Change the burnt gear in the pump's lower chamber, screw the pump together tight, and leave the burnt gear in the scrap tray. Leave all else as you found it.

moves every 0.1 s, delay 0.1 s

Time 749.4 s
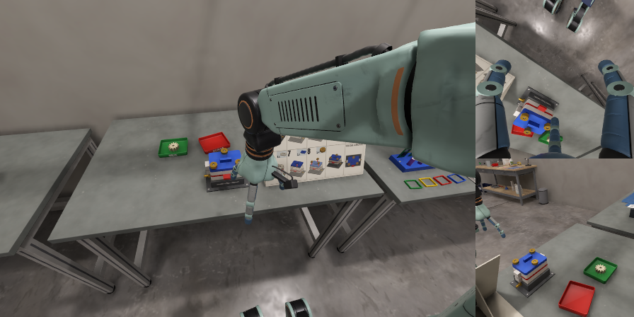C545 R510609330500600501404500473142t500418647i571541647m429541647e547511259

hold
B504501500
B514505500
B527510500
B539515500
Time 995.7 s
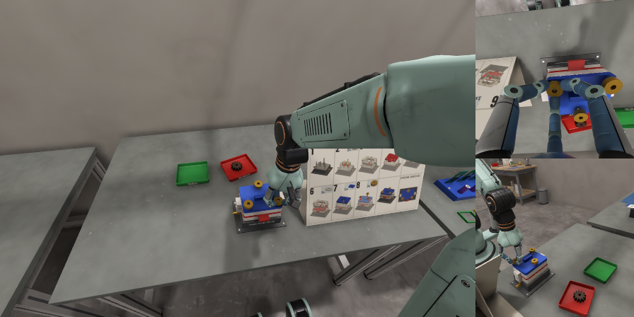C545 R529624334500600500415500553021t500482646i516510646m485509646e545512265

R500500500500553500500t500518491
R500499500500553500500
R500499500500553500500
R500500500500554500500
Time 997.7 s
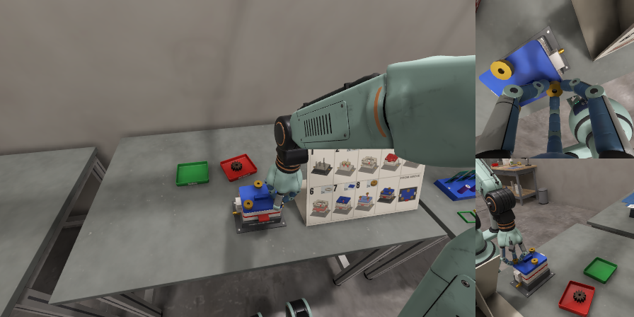C545 R529625334500600500564500423020t500482646i516510646m484509646e545512265

R500499500500496500500t500505498i494496497m506496497
R499497500500492500500t500499500i501501500m499501500
R499495500500485500500t500497500i502502500m498502500
R500492500500468500500t500495500i504502500m496502500
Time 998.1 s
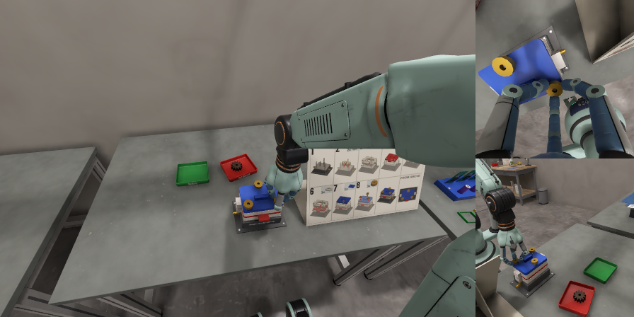C545 R529624334500600500571500429024t500480647i517511647m482510647e545512264

R500490500500450500500t500494500i504502500m495503500
R500493500500443500500t500496500i504501500m496502500
R500498500500443501500
R500500500500443501500
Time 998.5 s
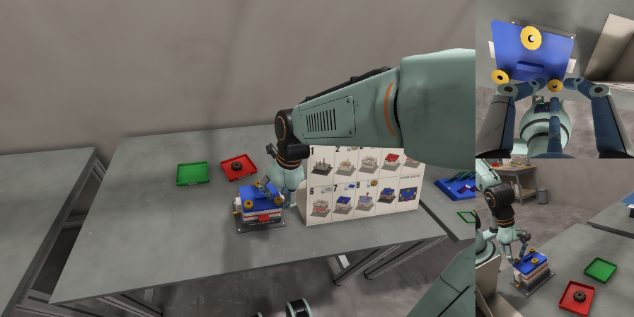C545 R529621334500600501600500495034t500474647i521513646m478512646e546512263

R500500500500443500500
R500500500500442500500
R500500500500443500500
R500500500500442500500
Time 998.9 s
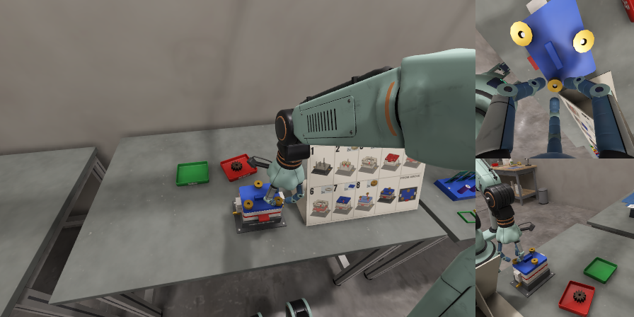C545 R529621334500600501567500574035t500474647i522513646m478512646e546512262

R500500500499443500500
R500500500499443500500
R500500500500443501500
R500500500500443501500
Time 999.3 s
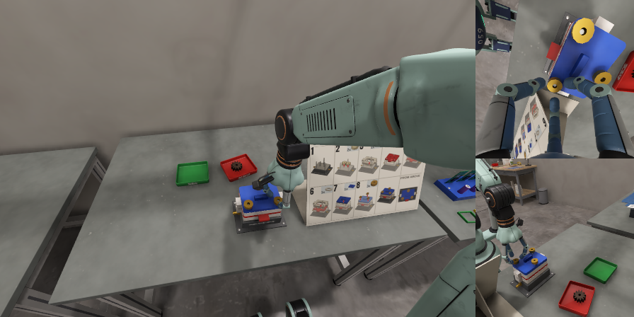C545 R529621334500600500485500599035t500474647i522513646m478512646e546512263

R500500500500443500500
R500500501500442500500
R500500500500443500500
R500500500500443500500
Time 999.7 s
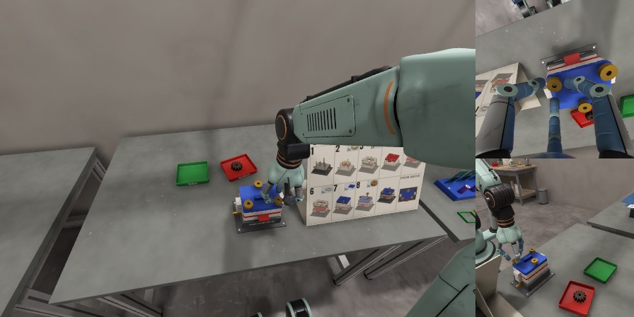C545 R529621334500600500415500552035t500474647i522513646m478512646e546512263

R500500500500443500500
R500500500500443500500
R500501500500441500500
R500503500500442500500
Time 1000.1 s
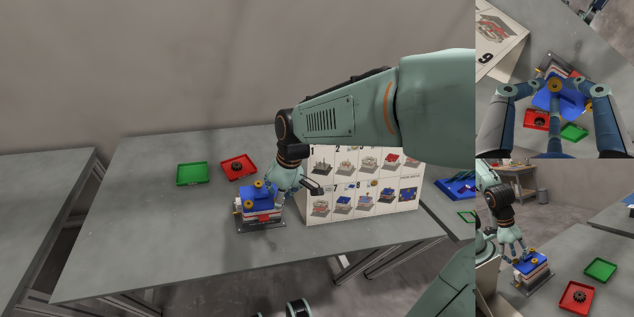C545 R529621334500600500406500467035t500474647i522513646m478512646e546512263

R500505500500445500500
R500508500500454501500
R500509500500465501500
R500505500500481500500
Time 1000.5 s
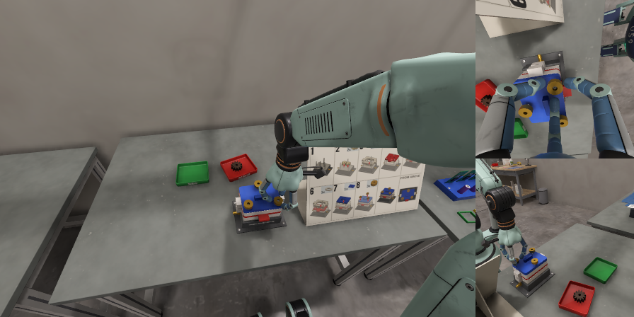C545 R529624334500600500454500411035t500474647i522513646m478512646e546512264

hold
R500500499
hold
Rt500505500i496498500m504498500
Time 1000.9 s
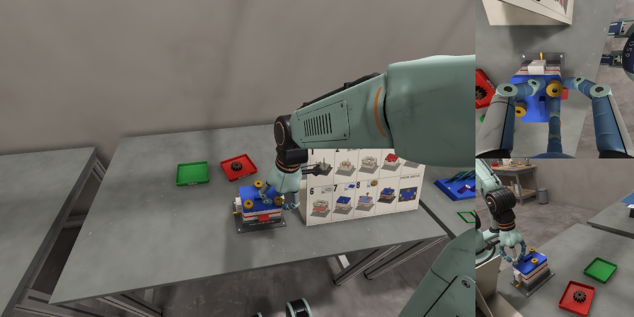C545 R529624334500600500464500407035t500474647i522513646m478512646e545512265

hold
R501500501500501500500t500505500i496498500m504498500
R501500501500502500500t500505500i496498500m504498500
R500500500500503500500t500505500i496498500m504498500
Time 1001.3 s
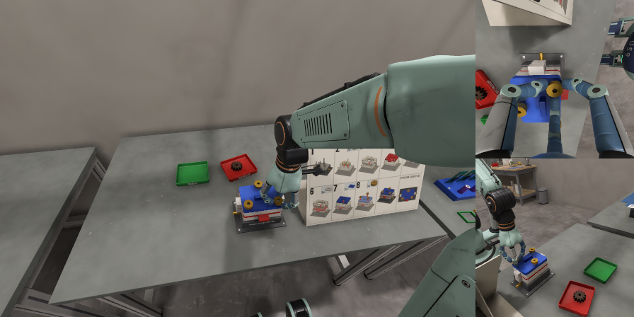C545 R530624334500600500463500407026t500480647i518511646m481511647e546512265

R500500499500504500500t500501500i496497500m500501500
R500501499500507500500t500504498i495497498m505497498
R500501500500515500500t500511495i487493493m514492493
R500500500500525500500t500517491i481490488m520488488
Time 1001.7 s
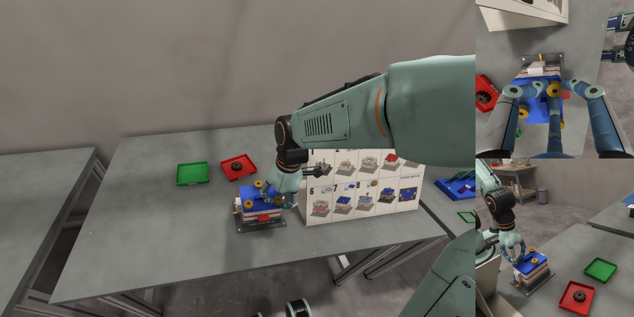C545 R529625334500600500454500411023t500481647i517509647m483510647e546512265

R500500500499538499500t500515493i483491490m517490490
R500500500499549499500t500513494i485492492m515491492
R500500500500553500500t500513494i484491491m516491492
R500500499500553500500t500516492i479492489m513485491
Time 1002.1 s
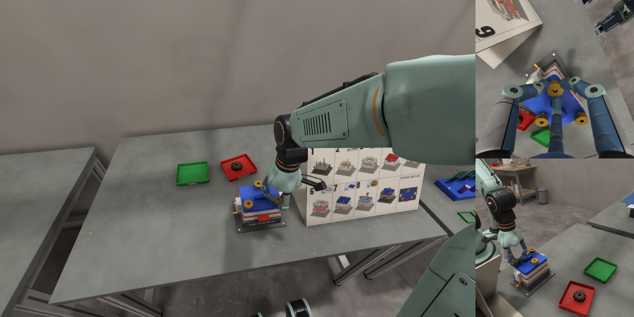C545 R529624335500600500411500454021t500481646i518506646m488513645e545513265

R500501499500554499500t500517491i476495487m513481489
R500500500500553499500t500518491i476494487m516481487
R500500500500555500500i476494487m517481487
R500500501500555500500i477494487
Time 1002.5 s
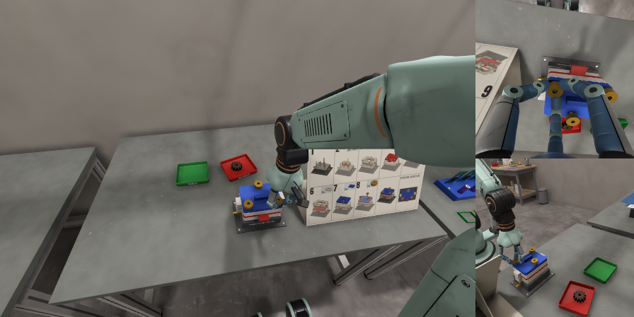C545 R530625334500600500406500534020t500482646i516506646m485512646e546512265

R500500501500553500500
R500500501500553500500
R500500501500554500500i477495487m518481486
R500500501500554500500
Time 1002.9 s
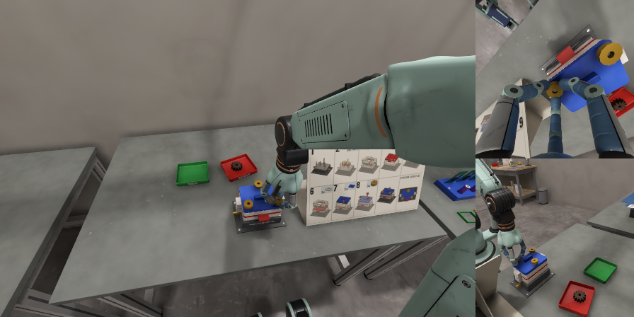C545 R529625334500600500461500592020t500482646i516507646m485511646e546512265

R501500501500554500500m517480486
R501500501500553500500
R501500500500554499500i477498488
R501500500500553499500
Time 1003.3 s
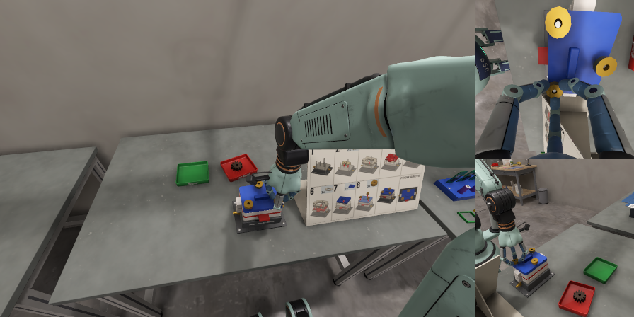C545 R529625334500600501541500591020t500482646i515507645m483510646e546512265

R502500500500553500500
R502500499500554500500
R502500499500555500500i479493489m520482486
R502500499500554500500
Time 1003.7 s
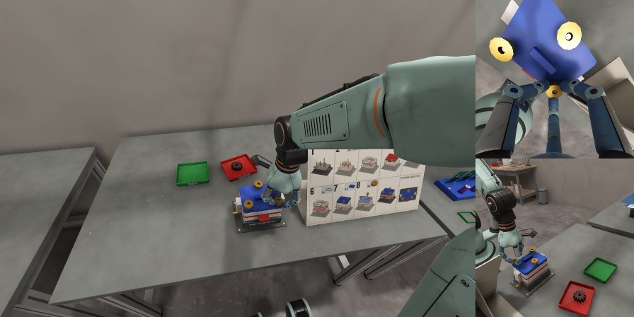C545 R529625335500600501595500532021t500482646i513511645m481507646e546512265

R501500498500553499500i482489489m523487486
R501500498500554499500i483488489m524491487
R500500498500554500500
R500499498500550500500i483487489m524492487
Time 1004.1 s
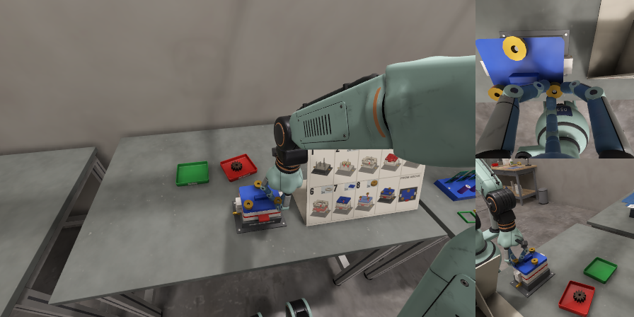C545 R529625335500600501588500452020t500483646i513512645m481504646e545512265

R500500498499530500500
R500500499499510500500
hold
Ri481487488m523491487
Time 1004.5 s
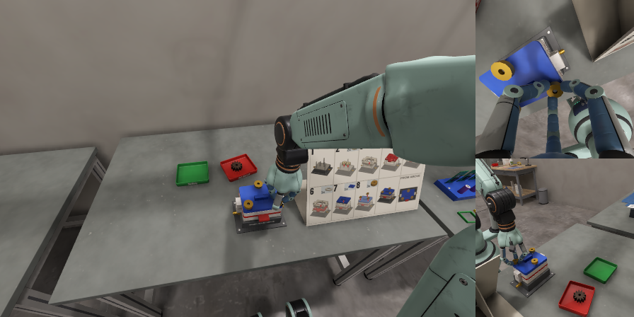C545 R529625335500600500564500423020t500483646i514511646m482506646e545513265

Rt500513494i486490492m518493491
R500500499500498500500t500505498i495496497m506498497
R500499499500496500500t500499500i501501500m499500500
R500497499500492500500t500497500i502502500m497501500
R500495499500485500500t500495500i504502500m496502500
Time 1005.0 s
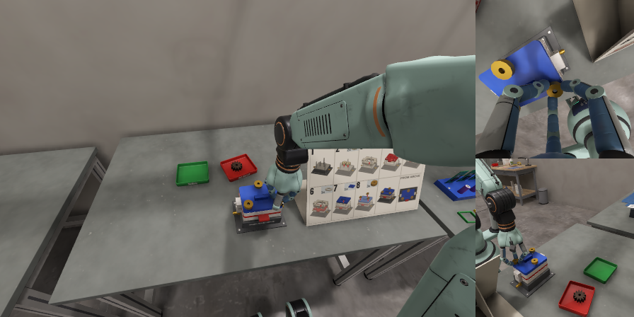C545 R529625335500600500566500425023t500481647i515511646m481506646e545512265

R500491500500468500500t500494500i505502500m496505500
R500490500500452500500i505501500m499505500
R500494500500445500500t500498500
R500498500500443501500
